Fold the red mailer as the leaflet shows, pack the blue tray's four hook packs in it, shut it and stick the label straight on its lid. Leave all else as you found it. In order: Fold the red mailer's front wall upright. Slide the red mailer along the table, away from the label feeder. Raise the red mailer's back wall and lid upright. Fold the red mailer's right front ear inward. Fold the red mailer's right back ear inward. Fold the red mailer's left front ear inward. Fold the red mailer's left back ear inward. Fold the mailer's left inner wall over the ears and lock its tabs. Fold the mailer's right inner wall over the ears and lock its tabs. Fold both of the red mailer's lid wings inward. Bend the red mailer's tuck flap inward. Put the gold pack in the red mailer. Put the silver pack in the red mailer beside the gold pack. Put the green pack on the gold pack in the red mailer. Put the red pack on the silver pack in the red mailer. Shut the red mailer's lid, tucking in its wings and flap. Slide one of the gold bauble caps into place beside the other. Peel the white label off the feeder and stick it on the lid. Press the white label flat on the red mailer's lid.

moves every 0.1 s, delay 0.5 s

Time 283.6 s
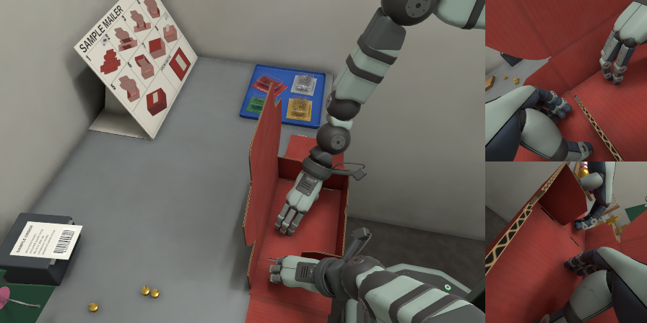C547 R531682376490599504444498417080t512491603i517583606m504588605r489590602e569571412 L526679337508594533597500477049t513493604i518431605m504431605r489430602e559582266

Rm499496501 L469500509
Rm499497501 L483502516
L495501520
Ri501492502 L502500521
Rm499498501 L504500516
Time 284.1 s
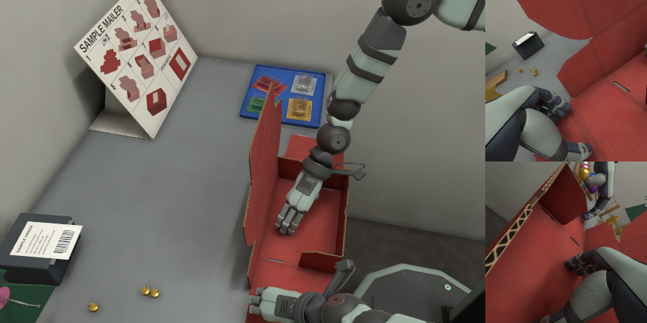C547 R531682376490599504444498417080t512491602i517583605m504588605r489590602e570571412 L513678325508594534597500477053t513493604i518428605m504428605r490428602e560581265

hold
Rm499498501
hold
Rm499499501
Ri502492502
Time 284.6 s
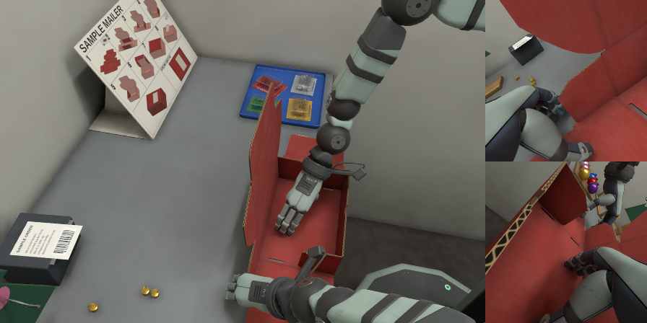C547 R531682376490599504444498417080t513491603i517583606m504588605r489590602e570571412 L507678334508594534597500477053t513493604i518428605m504428605r490428602e555582272

Ri502493501
hold
Ri502494501m499499501 L504500500
Ri502494501m499500500 L511500497
L517499497
L518499499
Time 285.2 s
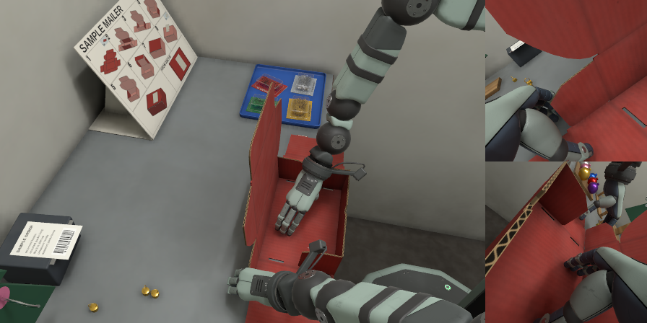C547 R531682376490599504444498417080t513492603i517583606m504589606r489590602e570570412 L507679335508594533597500477053t513493604i518428605m504428605r490428602e555582272

L517500502
Ri501493501 L517501504
L517501506i500501500
Rm499500500 L517500508
Ri501492501 L515500510
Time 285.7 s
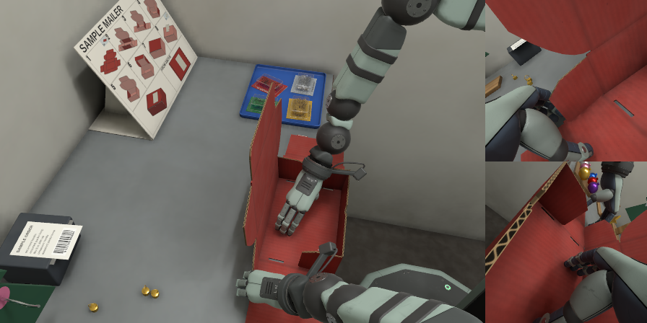C547 R531682376490599505444498417080t513492603i518583606m504589605r489590602e570570412 L513678333508594533597500477053t513493604i518428605m504428605r490428602e557582269

Rt504502500i501492502 L514500512i500502500
Ri501491502 L512500513
Rm499501500 L510500514i501502500
Rt504502501 L508501514
L505501514
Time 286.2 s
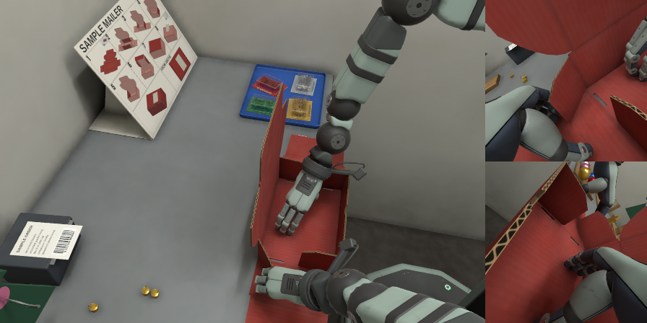C547 R531682376490599505444498417080t513492603i518584605m503589605r489590602e570570412 L522679336508594533597500477053t513493604i517427605m504428605r490428602e557582268

L504500514
Rm501500500 L502499514
L500500513i500499500e496504508
Rt504502500 L498500513
Rt504501500 L498499510
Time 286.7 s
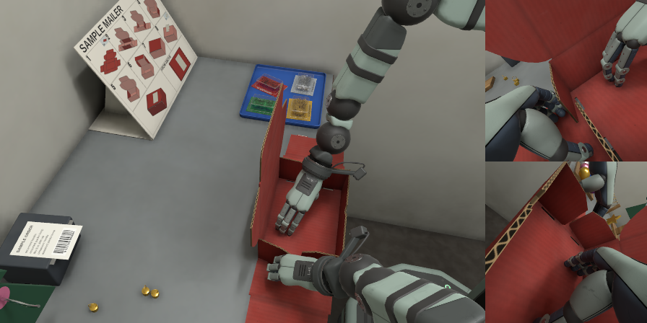C547 R531682376490599504444498417080t513492603i518584606m502590605r489590602e570571412 L527679343508594533597500477052t513493604i518429605m504428605r490428602e555583272

Li501498500
Ri500491502 L500500502
Li501497500
hold
hold
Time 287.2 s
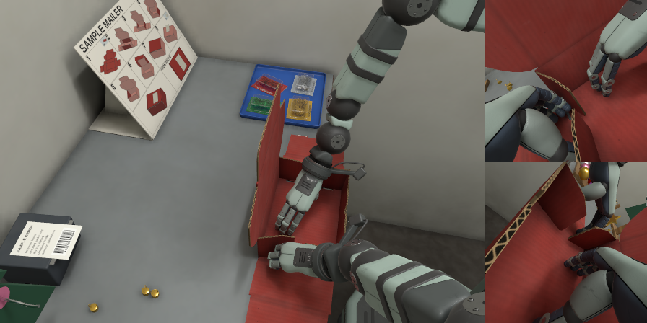C547 R531682376490599504444498417080t513492603i518583606m503590605r489590602e570571412 L527679349508594533597500477052t512493604i517430605m504428605r490428602e553584277

Ri500492501
Li500497500
Ri500493501
hold
hold
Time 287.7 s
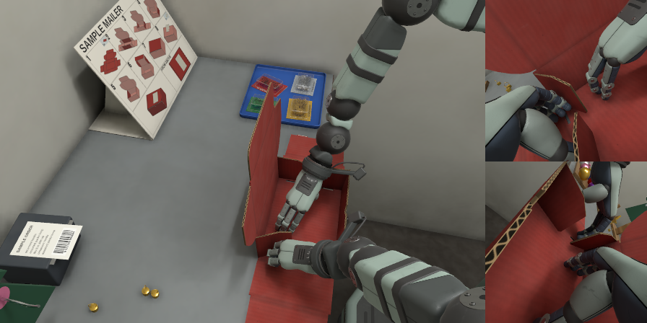C547 R531682376490599504444498417080t513492603i518583606m503590605r489590602e570571412 L527679350508594533597500477053t512493604i518429605m504428605r490428602e553584277

Ri500492502
Rt503501500 Lt501500500
Ri500491502
hold
Ri501492501
hold
Ri501493501
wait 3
Ri500492502m500499500
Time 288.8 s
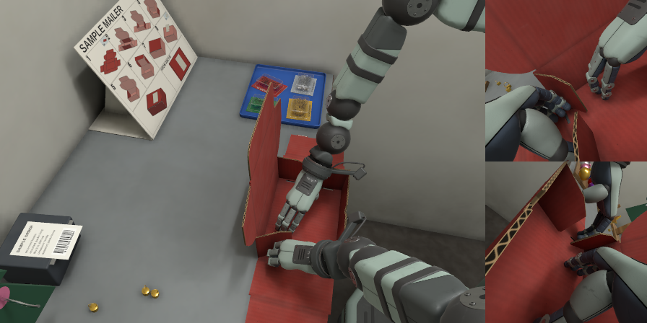C547 R531682376490599504444498417080t513492603i517584606m503590605r489590602e570571412 L527679350508594533597500477053t513493604i518428605m504428605r490428602e553584277

Li500499500
Ri500491502
Rt504501500
Ri501492501
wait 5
Ri500491502 Lt501500501
hold
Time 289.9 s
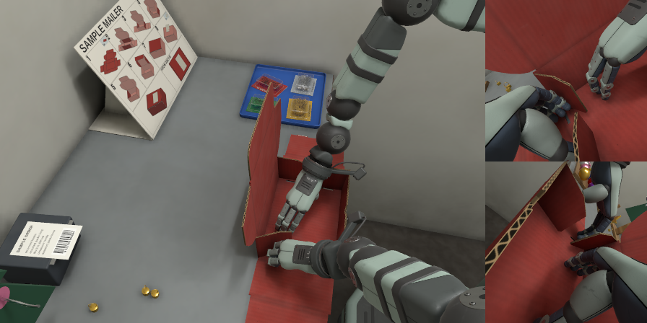C547 R531682376490599504444498417080t513492602i517584606m503590605r489590602e570571412 L527679350508594533597500477053t513493605i517428605m504428605r490428602e553584277

hold
Lt500501500i501500500
Lt500495499i500504500m500502500
Lt501486499i500508500m500504500
Lt501478497i500513499m500507499
Lt501483497i500508499m500505499
Lt500496499i500501500m500501500
Lt500510501i500494500m500497500
Lt499515502i500492501m500495501
hold
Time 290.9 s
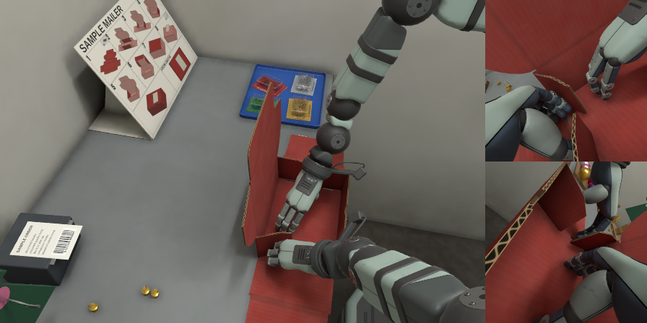C547 R531682376490599504444498417080t513492602i517584606m503590605r489590602e570571412 L527679350508594533597500477036t513482604i517435605m504431605r490428602e553584277

hold
Li500497500
Lt501503500
L500499497i500497500
L498497486t500504500i500496500m500498500r500499500
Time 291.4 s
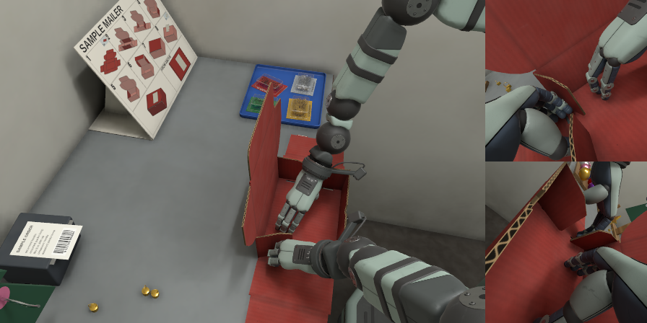C547 R531682376490599504444498417080t513492602i517584606m503590605r489590602e570571412 L527679350508594533597500477042t512486604i517433605m504430605r490428602e553584277

L496495475t500503500i501498500m500500499r500501500
L495494470t500506500i500496500m500497500r500498500
R504509503i501492501 L497496471499501501500t500503500i500499500m500499500r500499500
R504505504 L505499478497506505500t500505500i500496500m500496500r500496500
R504501504 L512501484496510508500t500502500i500498500m500499500r500499500
R504496503i501491502 L515502486495511509500t500505500i500495500m500495500r500496500
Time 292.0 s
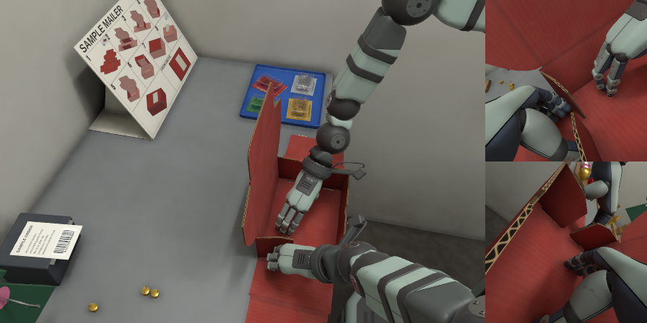C547 R531682376490599504444498417080t513492602i517584606m503590605r489590602e570571412 L526678344508594533597500477050t513491604i517429605m504428605r490427602e555582272

R504493503501502499500t499502502i500488503m500496500r500496500 L516501486495511510500t500502500i500498500m500498500r500499500
R503494504501506500500t497498501i500496501m500499500r500499500 L515501486495511510500t500505500i500496500m500495500r500495500
R502497505501510500500t496501502i499506499m500497500r500496500 L514502486494511510500t500502500i500498500m500498500r500498500e512506487
R501499505500511500500t497498500i500512497m500501500r500501500 L513502487494512510500t500505500i500495500m500495500r500495500
R500500504500511500500t499500500i500512497m500499500r500499500 L512502486495512509500t500502500i500498500m500498500r500498500
